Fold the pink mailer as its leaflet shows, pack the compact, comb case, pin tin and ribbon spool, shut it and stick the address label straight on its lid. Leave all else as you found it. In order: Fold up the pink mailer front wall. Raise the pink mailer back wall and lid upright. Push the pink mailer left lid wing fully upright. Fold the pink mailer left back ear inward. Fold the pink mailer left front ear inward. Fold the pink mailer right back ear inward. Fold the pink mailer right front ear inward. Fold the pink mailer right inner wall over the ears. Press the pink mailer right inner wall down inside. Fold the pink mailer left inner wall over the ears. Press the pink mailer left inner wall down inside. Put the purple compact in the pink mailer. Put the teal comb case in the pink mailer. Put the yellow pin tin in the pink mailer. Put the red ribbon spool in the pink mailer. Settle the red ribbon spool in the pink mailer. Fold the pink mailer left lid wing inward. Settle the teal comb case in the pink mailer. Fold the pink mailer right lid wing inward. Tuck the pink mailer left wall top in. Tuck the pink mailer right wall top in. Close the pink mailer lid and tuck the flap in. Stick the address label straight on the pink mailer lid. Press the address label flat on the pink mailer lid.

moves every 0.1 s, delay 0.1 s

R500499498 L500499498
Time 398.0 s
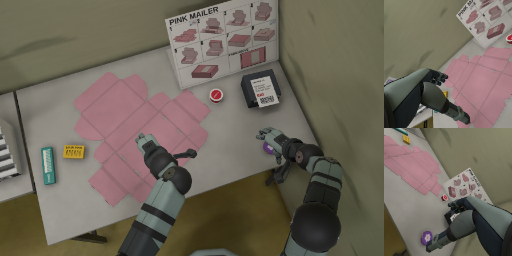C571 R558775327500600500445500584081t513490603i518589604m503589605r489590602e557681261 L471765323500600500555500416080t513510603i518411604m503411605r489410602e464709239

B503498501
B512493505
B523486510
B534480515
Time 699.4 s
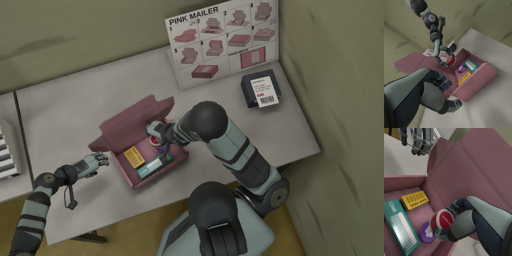C571 R466809344495600493423500563041t514512605i517565605m504566605r489559602e508695320 L421805320523595520427531439036t513485604i517436605m503436605r489436602e401726240

R480506490e489509501 L482502504508498492500
R480508490e488511502 L481502505508498492500
R487513493t499515498r500499500e490515511 L481502505508498491500
R494519498 L481502505507498491500
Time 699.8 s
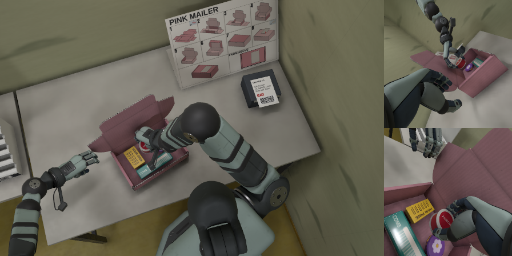C571 R457813340495600493423500563041t514512605i517565605m504566605r489559602e504700322 L412805322534588532434547441036t513485604i517436605m503436605r489436602e397738237

R499523502 L482502505507498492500
R501523503 L483501505507498493500
R501514501 L490500502505498495500
hold
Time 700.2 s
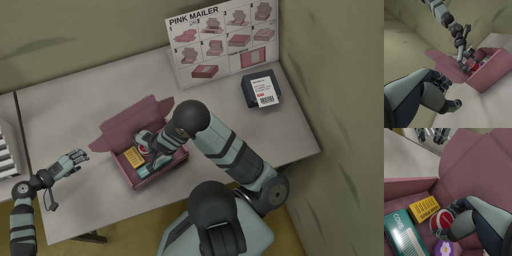C571 R457822341495600493423500563041t513512605i517565605m504566605r489560602e499707326 L405806324542581540441558444036t513485604i517436605m503436605r489436602e396750237

hold
L502499500
hold
R501500500
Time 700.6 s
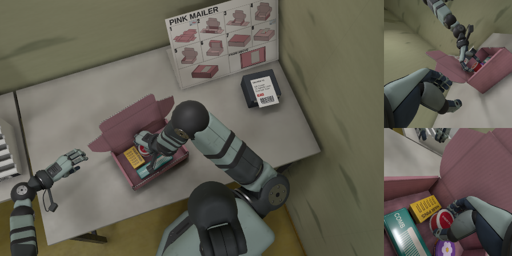C571 R457822341495600493423500563041t513512605i517565605m504566605r489560602e499707326 L405806324542581541441559444036t513485604i517436605m503436605r489436602e396750237

R501500500
hold
R502499500 L503498500
R503500501 L504498500
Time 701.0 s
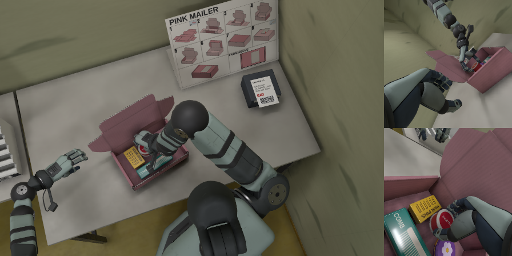C571 R457822341495600493423500563041t513512605i517565605m504566605r489560602e499707326 L405806324542581541441559444036t513485604i517436605m503436605r489436602e396750237

R502500501 L503499500
hold
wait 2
R502500499
R503502499
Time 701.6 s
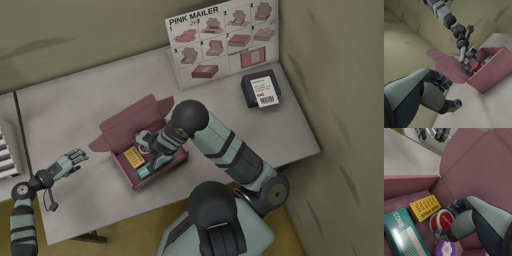C571 R457822341495600493423500563041t513512605i517565605m504566605r489560602e499707326 L406806324542581541441559444036t513485604i517436605m503436605r489436602e396750237

R503504499
R503505499e499506505
R502504500e500506507
R502504500e501506508
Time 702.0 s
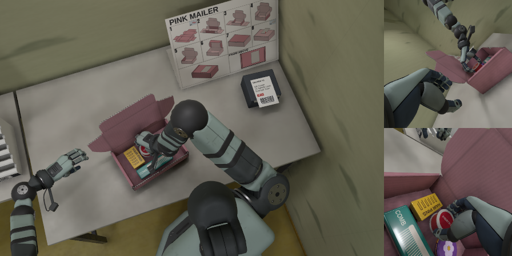C571 R458824341495600493423500563041t513512605i517565605m504566605r489560602e499709328 L406806324542581541441559444036t513485604i517436605m503436605r489436602e396750237

R501505500
R501505499e500507507
R501504499e500507508
R501505499
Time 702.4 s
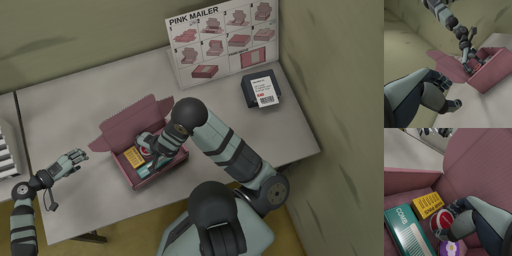C571 R458826341495600493423500563041t513512605i517565605m504566605r489560602e499711331 L406806324542581541441559444036t513485604i517436605m503436605r489436602e396750237

R501505500
R501505500
R502505500
R502505500
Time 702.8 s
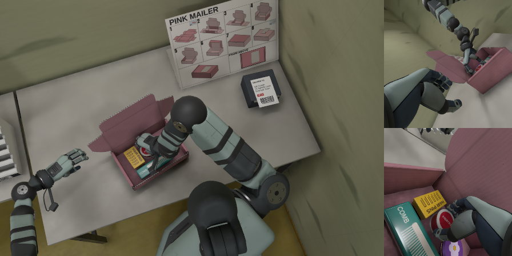C571 R457829341495600493422500563041t513512605i517565605m504566605r489560602e498713332 L406806324542581541441559444036t513485604i517436605m503436605r489436602e396750237

hold
R501499500
hold
hold
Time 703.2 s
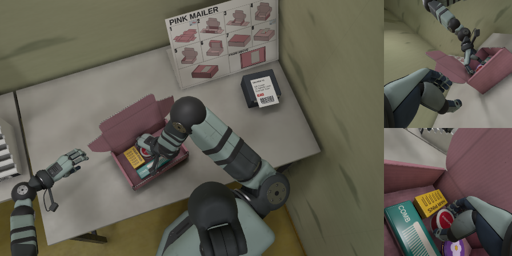C571 R457829341494600493422500563041t513512605i517565605m504566605r489559602e498714331 L406806324542581541441559444036t513485604i517436605m503436605r489436602e396750237

hold
R502499499
hold
Rt499508499i500496499m500497499
Rt501500500i500499500m500499500r500499500
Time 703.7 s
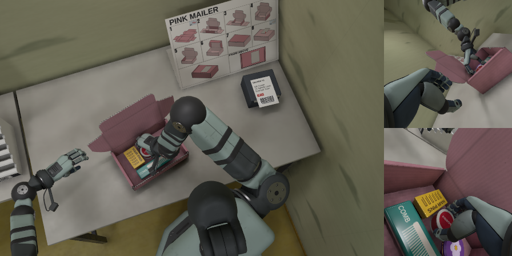C571 R458829341495600493423500563042t513511605i518566605m504566605r489559602e498713331 L406806324542581541441559444036t513485604i517436605m503436605r489436602e396750237

Rt500499500i500501500m500501500r500501500
hold
Rt499500500i500501500m500501500r500502500
Rt500499500i500501500m500501500r500502500
Rt500495500i500506500m500505500r500505500
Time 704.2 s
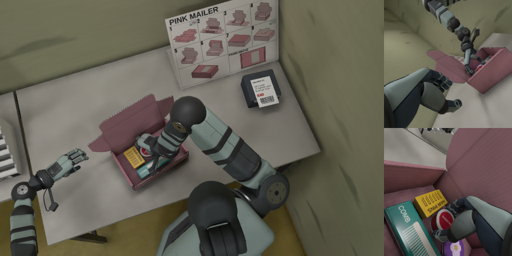C571 R458829341495600493423500563045t513510605i518567605m503568605r489561602e498713331 L406806324542581541441559444036t513485604i517436605m503436605r489436602e396750237

Rt500493500i500507500m500507500r500511500
Rt500495500r500512500
Rt500498500m500504500
Rm500503500
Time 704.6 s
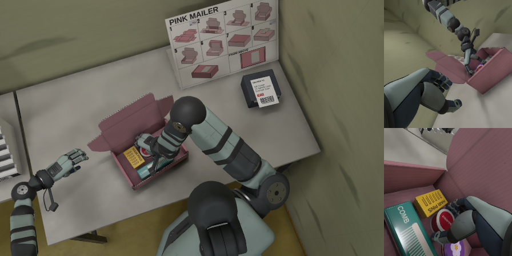C571 R458829341495600493423500563057t513504605i518574605m504574606r489573602e498713331 L406806324542581541441559444036t513485604i517436605m503436605r489436602e396750237

hold
hold
R501494500m500501499
R501488500r501500500
R501485500
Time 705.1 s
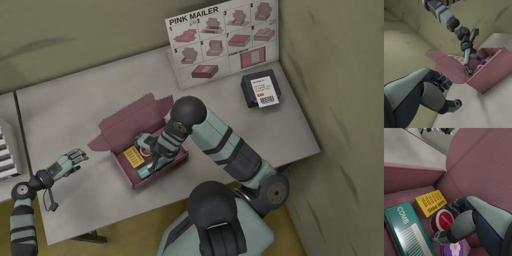C571 R458827341495600493423500563058t513504605i518574605m504575605r489574602e499711331 L406806324542581541441559444036t513485604i517436605m503436605r489436602e396750237

R502485500
R505488497m500499501
R508492493500500499500
R509497491502499498500
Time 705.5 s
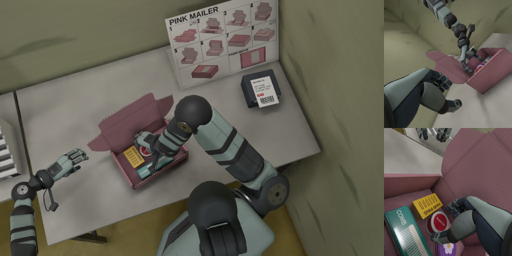C571 R459822340495600493423501563058t513504605i518574605m504575605r490574602e501707329 L406806324542581541441559444036t513485604i517436605m503436605r489436602e396750237

R510501490503498498500m500499500
R509504490504497497500e492503492
R508505491505497496500e492505494
R505503495
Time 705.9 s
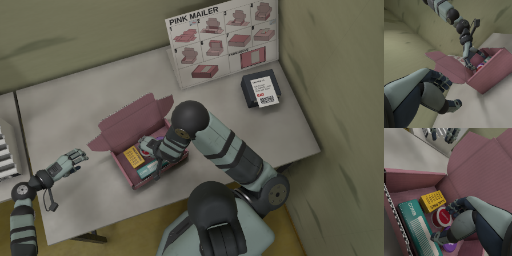C571 R462823336500600499420501560057t513504605i518574605m504574605r490574602e498707325 L406806324542581541441559444036t513485604i517436605m503436605r489436602e396750237

R503501498
hold
hold
R502500500
R501504500
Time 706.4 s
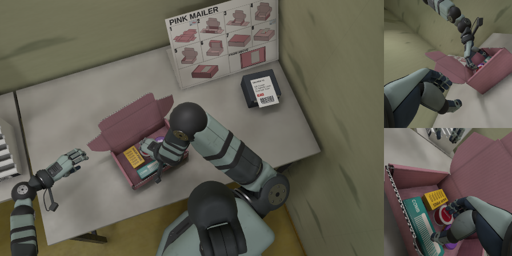C571 R463824335500600500420501560057t513504605i518574605m504574605r490574602e498707325 L406806324542581541441559444036t513485604i517436605m503436605r489436602e396750237

R501508500
R501509500
R502508500
R502508499
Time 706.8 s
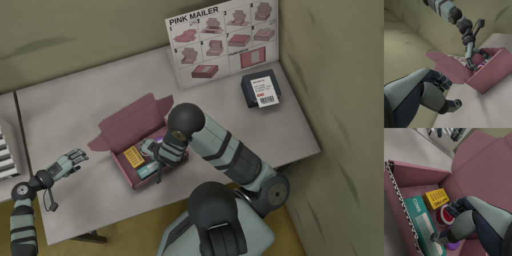C571 R463825336499600500420499560057t513504605i518574605m504573605r490574602e496710325 L406806324542581541441559444036t513485604i517436605m503436605r489436602e396750237

Rm500502501
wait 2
Ri500501500
Rm500503501
L501500502
Rm499504502 L499501507501500499500
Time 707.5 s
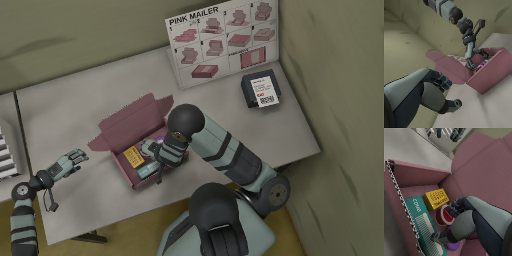C571 R463826336498600501420498560056t513504605i518573605m504573604r490574602e496710325 L406806324542581541441559444036t513485604i517436605m503436605r489436602e396750237

R502508499 L498502513502500498500
Ri500501501 L497502516502500498500
Rm500505502 L496502517502500498500
Ri501502501 L495502518502500498500
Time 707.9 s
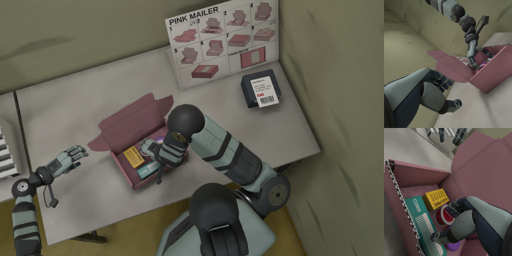C571 R462826336498600501420498560056t513504605i517573605m503573605r490574602e496710325 L405806329544579543442562446036t513485604i517436605m503436605r489436602e398757243

Ri501502500 L497501517501500498500
R502508500m500505502 L505501515
Rm500506502 L513500512
Ri500503500 L517499510
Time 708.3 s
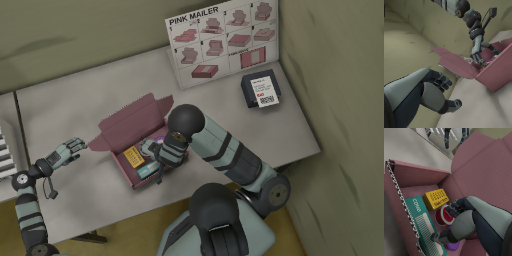C571 R463825336498600501420498560056t513504605i518573606m504573605r490574602e496710325 L405807336547577543444564447036t513485604i517436605m503436605r489436602e400761248

L516499507
R502507499m499507502 L513499498
L510499489
L509498484500499500500
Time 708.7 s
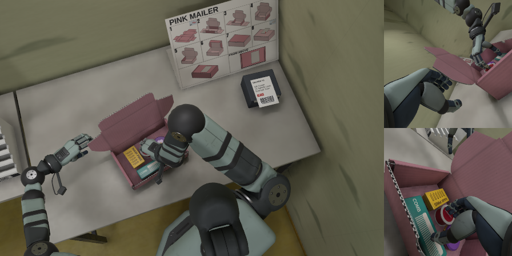C571 R463825336498600501420498560057t513504605i518575606m504573605r490574602e496710325 L411807337546577544444564447036t513485604i517436605m503436605r489436602e399757246

Rm499507502 L510498484
Ri500501499m499508502 L510498484499498501500
L510499485498498502500
Ri500499500 L512499487497497503500
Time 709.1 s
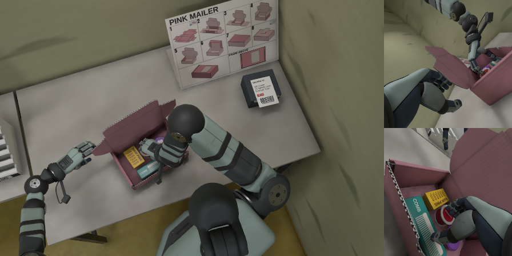C571 R463825336498600501420498560058t513504605i518576605m503573605r490574602e496710325 L415806330544578544445563445036t513485604i517436605m503436605r489436602e397750239

R502508500 L514499489497496503500
Rm499509502 L516498491496495503500
Ri500499500 L517498494496495503500i501500500
L519497498497494503500
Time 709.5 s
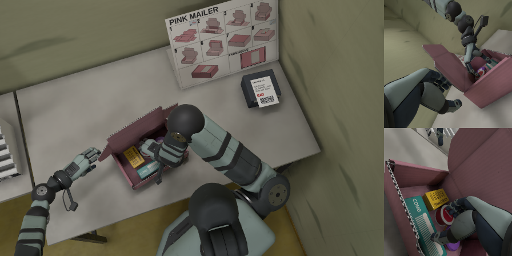C571 R462826336498600501420498560057t513504605i518575605m503573605r490574602e496710325 L420806325538582543446557438035t513485604i517438605m503436605r489436602e396741234

L520497501498493502500i501497500
Ri500498500m500510502 L520497504498492501500e500494495
L518497506499491501500i501494501
Rm500511502 L512498505500494500500i501493501
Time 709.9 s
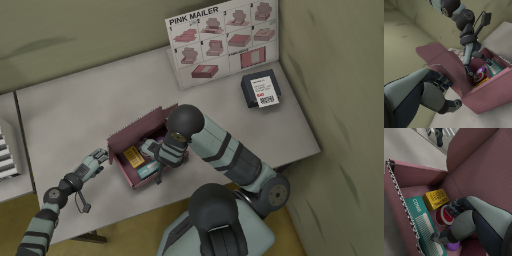C571 R462826336498600501420498560057t513504605i518575605m503573605r490574602e496710325 L427805325531584544452554431034t513485604i517440605m503436605r489436602e397737232

hold
L502499502500500500500i501493501
Rm499511502
Li501494500
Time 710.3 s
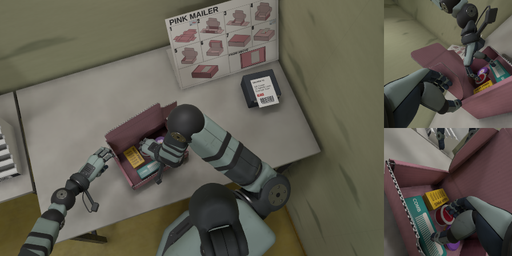C571 R463826336498600501420498560057t513504605i518574605m504573605r490574602e496710325 L429805325529584545455554429036t513485604i518437606m503436605r489436602e397737232

Rm499512502
L503500502500499500500
L506501504500494500500
L508502505500490500500
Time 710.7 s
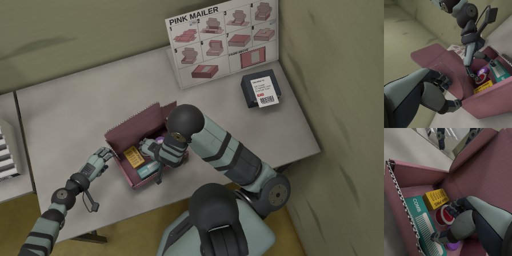C571 R463826336498600501420498560057t513504605i518574605m503573605r490574602e496710325 L429805326528584546456554428037t513485604i518435605m503436605r489436602e397737232

L509501505500489500500
L510499506500489500500i500498500
Rm499512503 L510498507500488500500m501499500
L510498507500488500500i500499500
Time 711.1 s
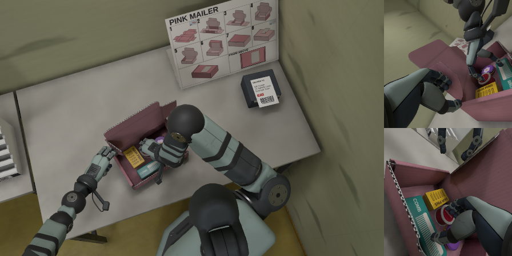C571 R463826336498600502420498560057t513504605i517574605m503574605r490574602e496710325 L432805327520584550469554422036t513485604i518434605m503438605r489436602e397737232

L510499508500488500500
Rm500513502 L509499509500489500500i500500501
R502508500i500501500 L508500508500489500500
L506500507500490500500
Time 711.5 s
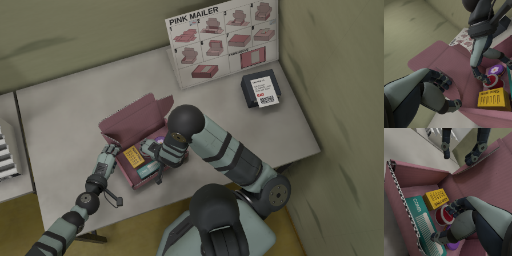C571 R463825336498600502420498560057t513504605i518573605m503574606r490574602e496710325 L436804330511584553483554418036t513485604i518435606m504437605r489436602e397738235

L504500505500494500500m500498500
Rm499512501 Li501500500
hold
Li500500499
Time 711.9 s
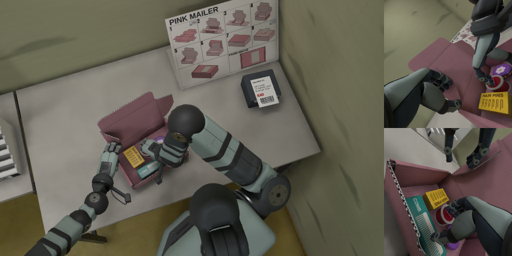C571 R463825336498600502420498560058t513504605i518574605m504575606r490574602e496710325 L437804331507584554489554417036t513485604i518436606m504437605r489436602e397738237

hold
hold
hold
L502500504i500501500
L503500506m500497500
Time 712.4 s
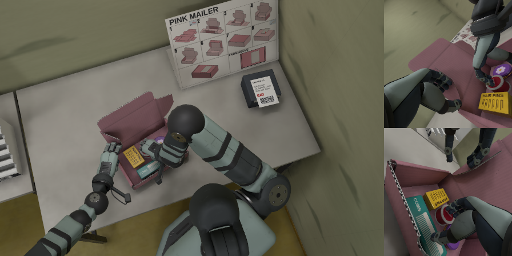C571 R463825336498600502420498560058t513504605i518574605m503575605r490574602e496710325 L437804331507584554489554417036t513485604i518436605m503437605r489436602e397738237

Rm499511501 L503500506m500497501
L503500506
hold
hold
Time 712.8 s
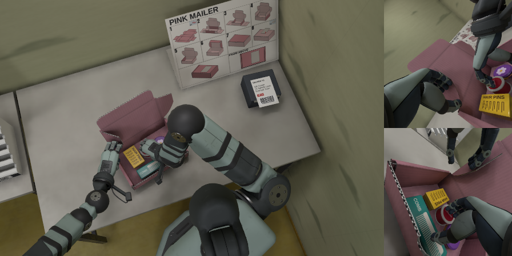C571 R463825336499600501420498560058t513504605i518574605m503575605r490574602e496710325 L437804332507584554489554417036t513485604i518437605m503437605r489436602e398738238

L501500502500500500500m501497500
Rm499510502
hold
L501500503
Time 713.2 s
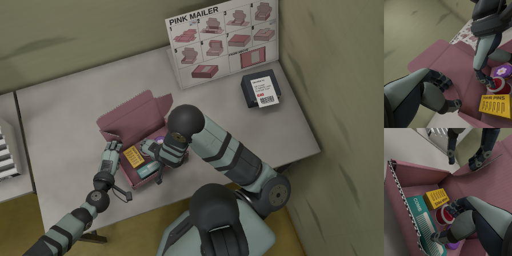C571 R463825336499600501420498560058t513504605i518574605m503575605r490574602e496710325 L437804332507584554489554417036t513485604i518437605m503437605r489436602e398738238

L501500502m500497501
Rm500510502 L498500497499503500500
L494500492498505500500
L491500489498506500500
L490501488498506501500
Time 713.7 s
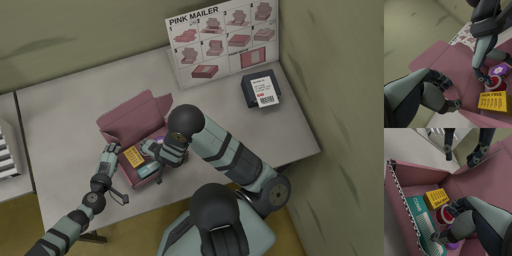C571 R463825336498600501420498560058t513504605i518574605m504575605r490574602e496710325 L435804329510585552484553417037t513485604i518437605m503435606r489436602e397737234

Rm499509502 L491501488497505501500
L491501488497505501500m500501499
L491501488496506501500m500502499
L489502487495506501500
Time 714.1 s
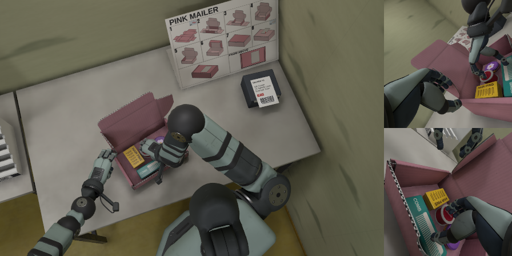C571 R463825336498600501420498560058t513504605i518574605m504575605r490574602e496710325 L431804323513587547477549416036t513485604i518437605m503435605r489436602e397734228

L490502488495506501500
L492502489496505501500m500501500
L495501494497503501500
hold
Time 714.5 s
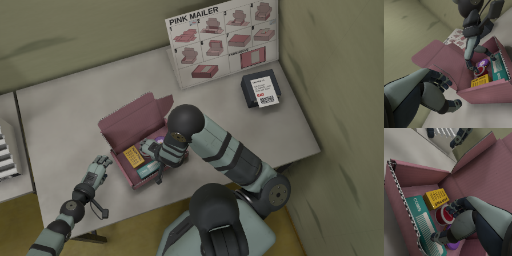C571 R463825336498600502420498560058t513504605i518574605m503575605r490574602e496710325 L427805318514590541470544415036t513485604i518437605m503436605r489436602e397732224

L501500501
Rm499509502
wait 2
L500500502
L499501502
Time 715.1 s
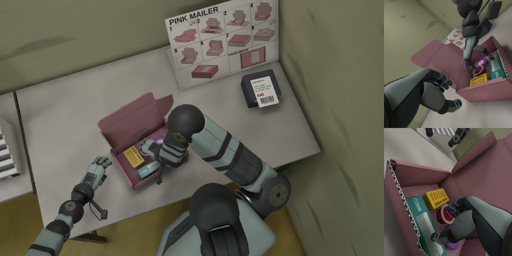C571 R463825336498600501420498560058t513504605i518574605m503575605r490574602e496710325 L427805318514590541470543415036t513485604i518437605m503436605r489436602e397732224

L500501502
Rm499508502
hold
hold
R501497500499500499500e507497507
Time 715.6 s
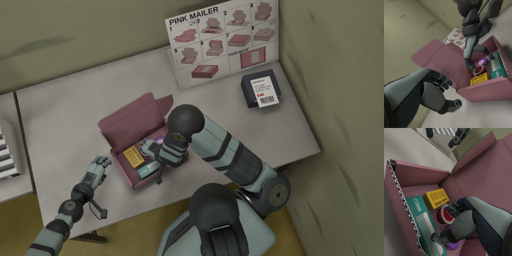C571 R463825336498600501420498560058t513504605i518574605m503575605r490574602e496710325 L427805318514590541470543415036t513485604i518437605m503436605r489436602e397732224

R501492500e511495512
R500488501500500500500m500501500
R502485499m501494499
R502489498m501493499
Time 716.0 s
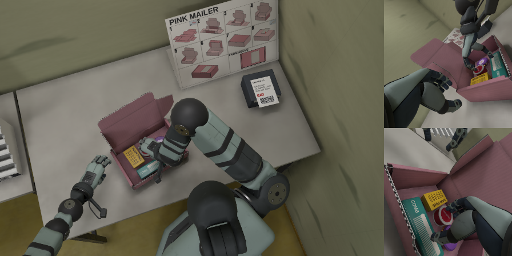C571 R462822336499600502420498560061t513504605i518574605m503581607r490574602e500706327 L427806319514590541470543415036t513485604i518437605m503436605r489436602e397731224

R501495498
Rm500498499
hold
hold
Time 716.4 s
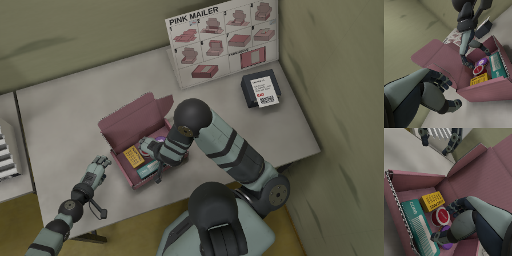C571 R463820336499600502420498560058t513504605i518574605m503574605r490574602e500705327 L427806318514590541470543415036t513485604i518437605m503436605r489436602e397731224

hold
R507489502500497500500t500502500i500496500m500496500r500496500e516492504 L505500496497503501500
R512478505499495500500t500506500i500493500m500493500r500493500 L509500493495506502500
R516474507499495500500t500509500i500495500r500495500 L512500492494508503500
